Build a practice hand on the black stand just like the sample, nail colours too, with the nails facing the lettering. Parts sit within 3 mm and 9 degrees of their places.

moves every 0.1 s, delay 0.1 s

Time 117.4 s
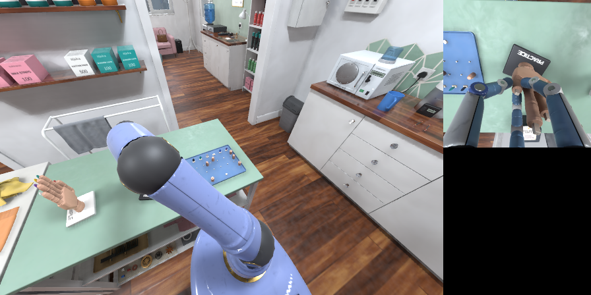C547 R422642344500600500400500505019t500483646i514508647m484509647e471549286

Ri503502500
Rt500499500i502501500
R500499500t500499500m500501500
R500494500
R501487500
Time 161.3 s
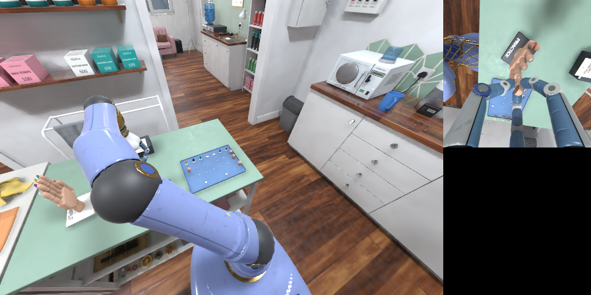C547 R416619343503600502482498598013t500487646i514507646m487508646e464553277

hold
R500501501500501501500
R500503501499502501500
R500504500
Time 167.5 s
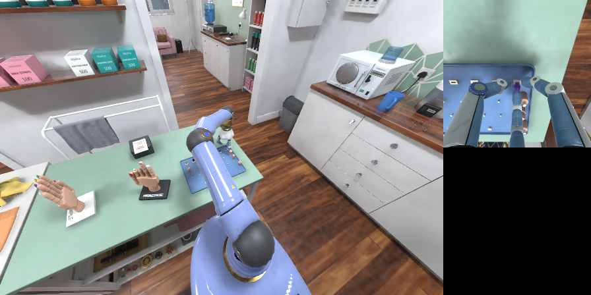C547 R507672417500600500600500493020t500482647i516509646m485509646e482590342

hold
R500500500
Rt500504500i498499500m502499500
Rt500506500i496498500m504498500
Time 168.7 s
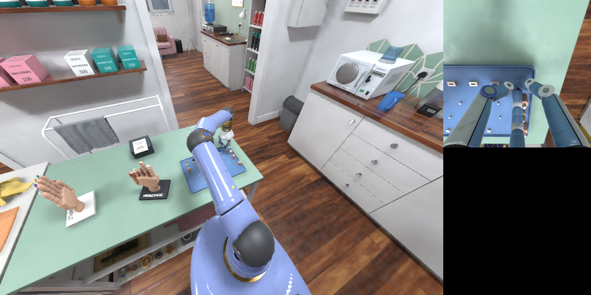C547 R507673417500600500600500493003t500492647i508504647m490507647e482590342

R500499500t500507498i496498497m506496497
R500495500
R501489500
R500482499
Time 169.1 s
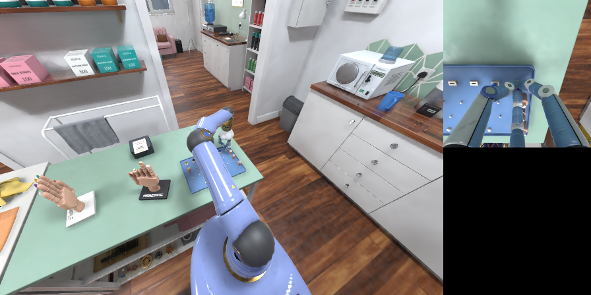C547 R508671417500600500600500493001t500494647i507505647m491507647e482589342

R500478499
R499480499
R499485500
R499492500
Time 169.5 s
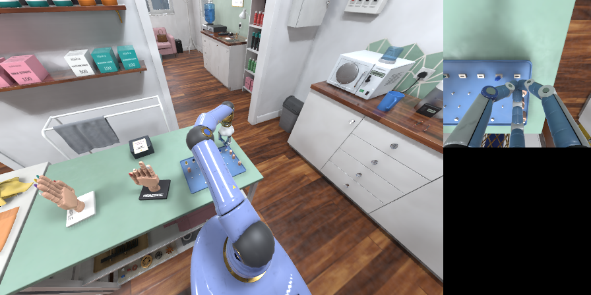C547 R507663417500600500600500493000t500495647i507505647m491506647e483585340

R500497500
hold
hold
R496496496e493500496
R490492492
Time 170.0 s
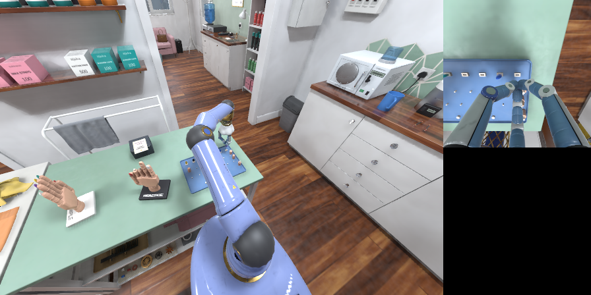C547 R507662417500600500600500493000t500495647i507505647m491506647e483585340

R482487485500497500500
R475482478500494500500
R468475472500485500500
R462471469500476499500
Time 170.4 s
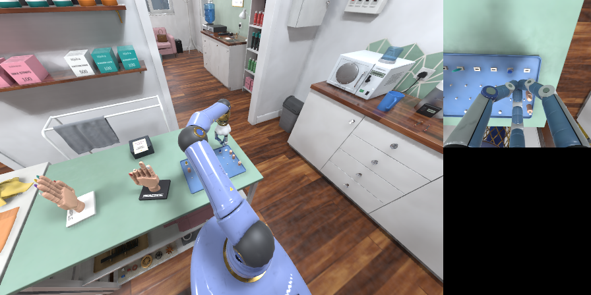C547 R500657411499600501600501497000t500495647i507505647m491506647e476580334

R463472469499470499500
R466475472499466499500e489477469
R469477475499464500500e492480471
R470478475499463500500
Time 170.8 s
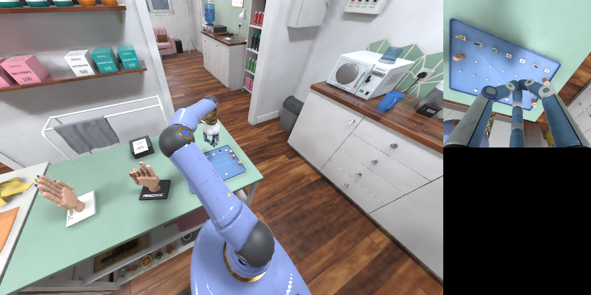C547 R484645397500600501591500542000t500495647i507505647m491506647e469566316

R470478474499463500500
R470478473499464500500
R470479473499464499500
R470479474499464499500
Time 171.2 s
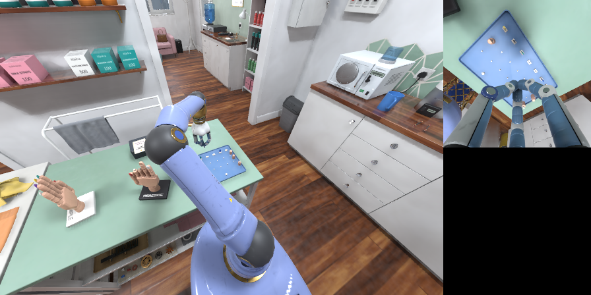C547 R472636386499600501557500582000t500495647i507505647m491506647e470557305

R469479474499464500500e504484476
R468479473499464500500e505485476
R468479473500465500500e507486478
R469479473500465500500e509487480
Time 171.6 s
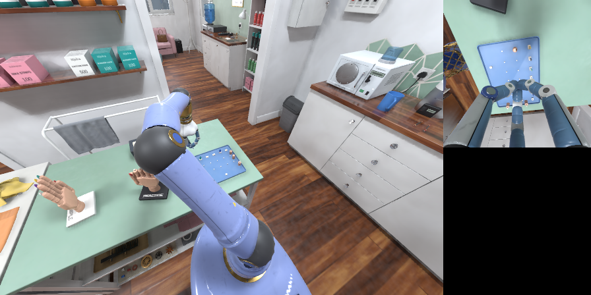C547 R461629377500600500515500599000t500495647i507505647m491506647e471552297

R469479473499464500500e509488483
R468479473499464500500e508490486
R468480473499464500500e508491487
R468482471499464500500e507493488
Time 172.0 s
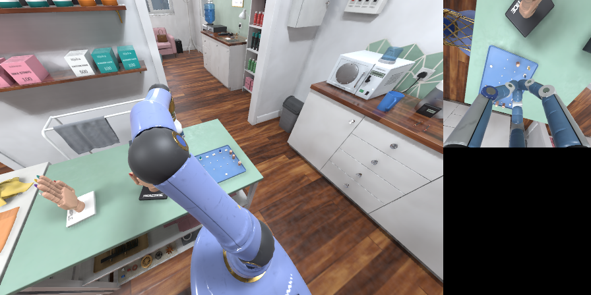C547 R447620365500600501464499593000t500495647i507505647m491506647e475547289

R465482470499464500500e504495489
R463483469499466500500e501498490
R461486469500472500500e497501491
R461490469500479500500e493504492
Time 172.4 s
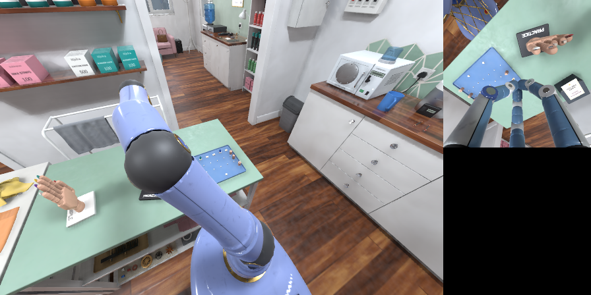C547 R433612353500600500422500563000t500495647i507505647m491506647e477545284

R465496473499487500500e490506493
R473503478499494501500
R484510487
R493513494
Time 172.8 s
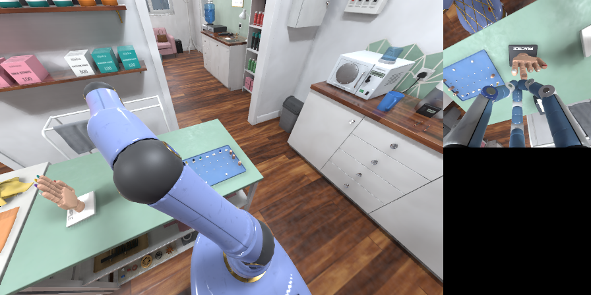C547 R418611341500600500411500545000t500495647i507505647m491506647e473547281

R499511499
R500506500
R501502499500500500500
hold
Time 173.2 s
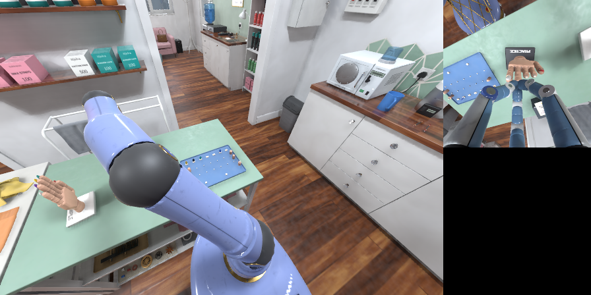C547 R417615340500600500411500545000t500495647i507505647m491506647e472547280

hold
R500500501
hold
R500501502
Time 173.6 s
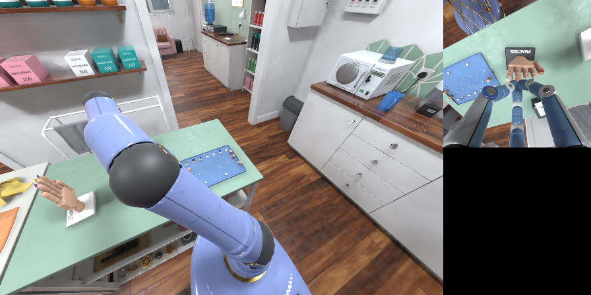C547 R417615340500600500411500545000t500495647i507505647m491506647e472547280

R500502503
R500502504
R500503504
R500503503
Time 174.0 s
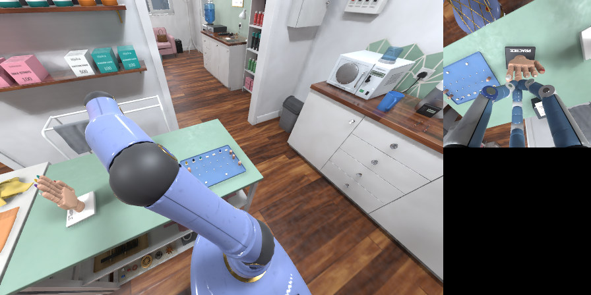C547 R417616341500600500411500545000t500495647i507505647m491506647e472547281

R499504502
R499503500
R500503499t500503498i497498498m503498498
R500501499t500501499i499499499m501499499
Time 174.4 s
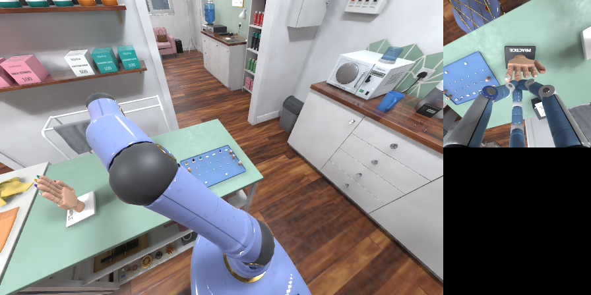C547 R417617342500600500411500545000t500495647i507505647m492505647e471548282

Rt500499500i501500500m499500500
R500499500t500499500i501501500m499501500
Rt500498500i502501500m498501500
Rt500498500i502501500m498502500
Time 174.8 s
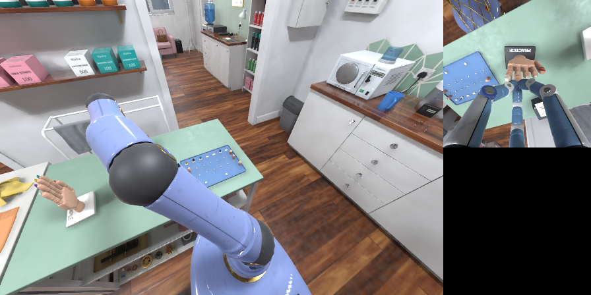C547 R417617342500600500411500545003t500493647i509506647m490506647e471548282

R500499500t500495500i502501500m498501500
Ri501500500m499500500
Ri500499500m501499500
hold
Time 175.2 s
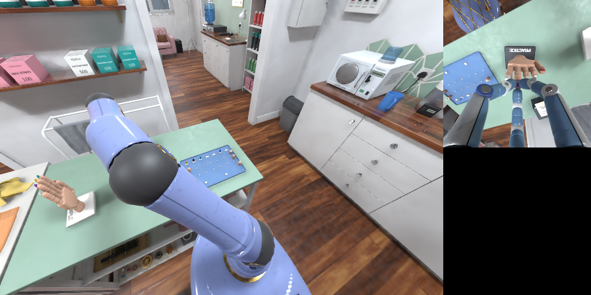C547 R417617342500600500411500545008t500488647i511506647m489507647e471548282

Rt500500499
R500499501m501499500
R500494501
R502488500
R510483500
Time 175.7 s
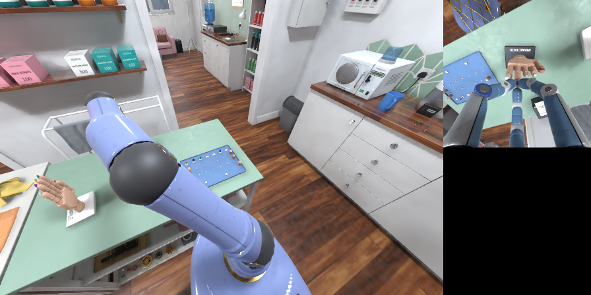C547 R417615342500600500411500545007t500489646i510506647m490506647e471548282

R521482501t500497500i502502500m497501500
R537489504500501500500t500491500i507504500m492504500
R550498508t500489500i510506500m490506500e529482494
R558508514500502499500
